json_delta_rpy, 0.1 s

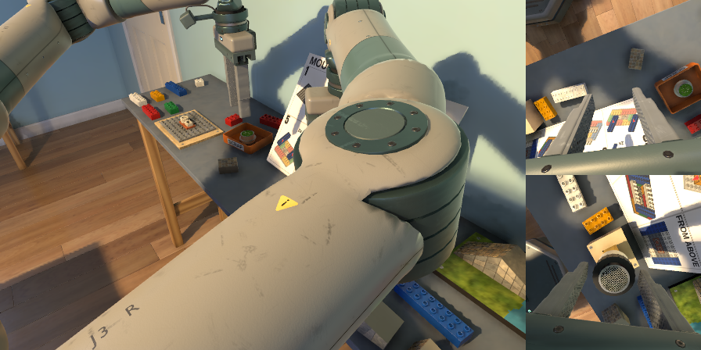R 650 190 165, 0 0 -100, 92 -39 0, 74. L 561 479 208, 0 0 -100, 0 100 0, 56. Camera 342 -256 559, 27 77 -58, 92 -38 -6

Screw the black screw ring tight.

{"right": {"position": {"x": 0.0, "y": -0.3, "z": 0.4}, "rotation": {"roll": 0.0, "pitch": 0.0, "yaw": 6.9}}}
